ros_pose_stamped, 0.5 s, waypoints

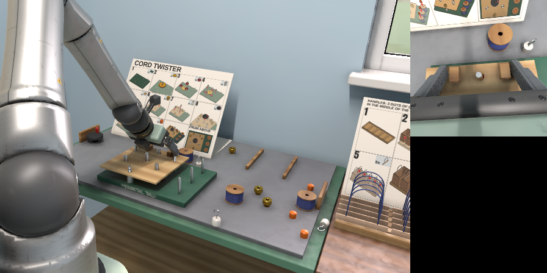R 619 177 78, 68 0 -73, 0 -100 0, 103. Base. Camera -250 -387 539, 84 40 -38, 44 -89 5
pose: {position: {x: 0.6188, y: 0.1772, z: 0.0784}, orientation: {x: 0.931, y: 0.000, z: 0.365, w: 0.001}}
gripper: {position: 0.1035}
base: {forward: 0.0000, left: 0.0000, turn_left: 0.000}

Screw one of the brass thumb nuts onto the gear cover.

pose: {position: {x: 0.6191, y: 0.1259, z: 0.1159}, orientation: {x: 0.952, y: 0.002, z: 0.306, w: 0.002}}
base: {forward: -0.0001, left: 0.0000, turn_left: 0.000}
